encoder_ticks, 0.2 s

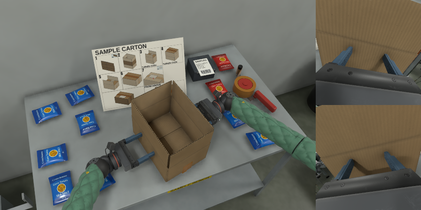R joints 29 16 -30 64 -62 80 -97, 800 -26 110, -14 99 0, 99 14 0, 90. L joints 40 46 -72 77 -9 55 -122, 765 202 111, 14 -99 0, -99 -14 1, 90. Torso joints 862. Base. Camera 240 385 1110, 55 -25 -80, -39 -92 2
2374,2231,1701,2774,1346,2957,945,90,2503,2577,1231,2923,1943,2669,656,90,862,0,0,2048

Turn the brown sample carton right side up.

2373,2226,1698,2766,1343,2956,938,90,2499,2568,1233,2914,1942,2671,651,90,862,0,0,2048
